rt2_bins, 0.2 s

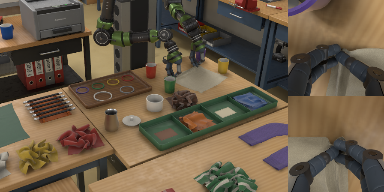R 324 -9 18, 0 0 -100, -96 -26 0, 0, tips 0 -4 146, 12 5 147, -12 3 146. L 261 201 16, 0 -1 -100, 96 26 0, 0, tips 0 8 144, 12 -2 145, -12 -3 146. Base. Camera 1860 -1159 1003, -73 46 -50, 52 85 1

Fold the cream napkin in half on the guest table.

0 128 128 129 128 127 122 255 128 128 128 128 128 128 128 128 128 128 128 129 129 129 122 255 128 128 128 128 128 128 128 128 128 128 128 128
